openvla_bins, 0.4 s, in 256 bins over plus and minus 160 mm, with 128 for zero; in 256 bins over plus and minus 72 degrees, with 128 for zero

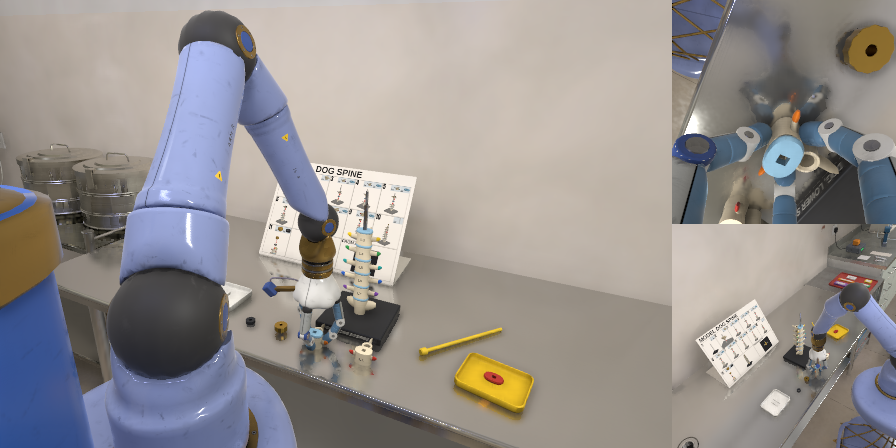R -41 231 824, -4 94 35, 41 -30 86, 23, tips 0 -20 146, 19 11 146, -15 10 147. Base. Camera 525, 4 -94 -35

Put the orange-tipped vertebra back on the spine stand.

129 114 123 128 128 128 16 128 129 128 126 127 128 129 127 127 128 128 128
